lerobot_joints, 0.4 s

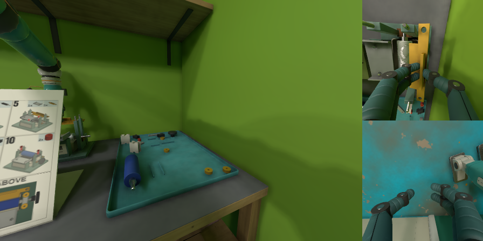R joints -1 34 -76 53 -31 -18 37, -83 -337 347, 0 0 -100, 34 94 0, 33, tips 0 -26 146, 12 24 147, -12 24 147. L joints 82 111 -129 35 -27 76 -2, 149 843 952, 0 2 -100, 32 95 2, 3, tips 0 7 142, 12 -13 147, -12 -13 147. Torso joints 449. Base. Head 46 11. Camera 170 67 1047, 68 70 -19, 72 -70 0
{"right_j1.pos": -1.3, "right_j2.pos": 33.8, "right_j3.pos": -75.6, "right_j4.pos": 52.7, "right_j5.pos": -30.7, "right_j6.pos": -18.4, "right_j7.pos": 36.9, "right_grip.pos": 26, "right_thumb_x.pos": 0.0, "right_thumb_y.pos": -25.5, "right_thumb_z.pos": 145.6, "right_index_x.pos": 11.5, "right_index_y.pos": 24.3, "right_index_z.pos": 146.6, "right_middle_x.pos": -11.5, "right_middle_y.pos": 24.3, "right_middle_z.pos": 146.6, "left_j1.pos": 82.2, "left_j2.pos": 111.0, "left_j3.pos": -129.4, "left_j4.pos": 34.9, "left_j5.pos": -26.6, "left_j6.pos": 75.6, "left_j7.pos": -1.7, "left_grip.pos": 2, "left_thumb_x.pos": 0.0, "left_thumb_y.pos": 7.3, "left_thumb_z.pos": 142.1, "left_index_x.pos": 11.5, "left_index_y.pos": -12.7, "left_index_z.pos": 147.4, "left_middle_x.pos": -11.5, "left_middle_y.pos": -12.7, "left_middle_z.pos": 147.4, "t1.pos": 449.5, "forward.pos": 0.0, "left.pos": 0.0, "turn_left.pos": 0.0, "pan.pos": 45.9, "tilt.pos": 11.0}

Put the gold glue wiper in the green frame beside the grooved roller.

{"right_j1.pos": -1.3, "right_j2.pos": 33.8, "right_j3.pos": -75.5, "right_j4.pos": 52.6, "right_j5.pos": -30.8, "right_j6.pos": -18.3, "right_j7.pos": 37.0, "right_grip.pos": 26, "right_thumb_x.pos": 0.0, "right_thumb_y.pos": -25.8, "right_thumb_z.pos": 145.7, "right_index_x.pos": 11.5, "right_index_y.pos": 24.5, "right_index_z.pos": 147.1, "right_middle_x.pos": -11.5, "right_middle_y.pos": 24.5, "right_middle_z.pos": 147.1, "left_j1.pos": 66.4, "left_j2.pos": 102.5, "left_j3.pos": -135.5, "left_j4.pos": 29.0, "left_j5.pos": -3.7, "left_j6.pos": 75.0, "left_j7.pos": -8.3, "left_grip.pos": 0, "left_thumb_x.pos": 0.0, "left_thumb_y.pos": -14.2, "left_thumb_z.pos": 129.6, "left_index_x.pos": 11.5, "left_index_y.pos": 13.0, "left_index_z.pos": 133.8, "left_middle_x.pos": -11.5, "left_middle_y.pos": 12.9, "left_middle_z.pos": 133.7, "t1.pos": 449.5, "forward.pos": -0.2, "left.pos": 0.0, "turn_left.pos": 0.0, "pan.pos": 45.9, "tilt.pos": 10.9}
